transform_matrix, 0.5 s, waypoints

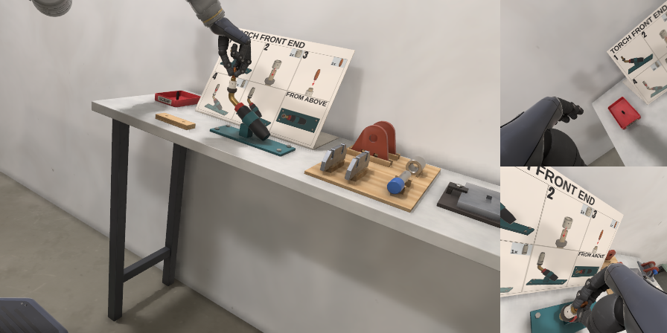R 586 -328 1050, 7 -5 -100, 77 -63 9, 0, tips 11 41 123, 23 49 123, 6 55 125, -10 43 56, -22 42 51. L 520 31 1240, 0 0 -100, -100 0 0, 96, tips 15 12 123, 21 -106 124, 4 -106 125, -13 -107 122, -28 -104 102. Base. Camera -280 -977 1211, 79 50 -36, 58 -80 15
right matrix: 0.633 0.771 0.074 0.586 0.774 -0.630 -0.055 -0.328 0.004 0.092 -0.996 1.050; gripper: 0.000; thumb: 0.011 0.041 0.123; index: 0.023 0.049 0.123; middle: 0.006 0.055 0.125; ring: -0.010 0.043 0.056; little: -0.022 0.042 0.051
left matrix: 0.000 -1.000 -0.002 0.520 -1.000 0.000 0.003 0.031 -0.003 0.002 -1.000 1.240; gripper: 0.096; thumb: 0.015 0.012 0.123; index: 0.021 -0.106 0.124; middle: 0.004 -0.106 0.125; ring: -0.013 -0.107 0.122; little: -0.028 -0.104 0.102
base: 0.000 0.000 0.000

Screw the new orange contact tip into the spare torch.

right matrix: 0.872 0.488 0.047 0.588 0.490 -0.868 -0.080 -0.329 0.001 0.093 -0.996 1.051; thumb: 0.016 0.052 0.119; index: 0.023 0.050 0.123; middle: 0.005 0.048 0.121
left matrix: 0.000 -1.000 -0.003 0.520 -1.000 0.000 0.002 0.031 -0.002 0.003 -1.000 1.240
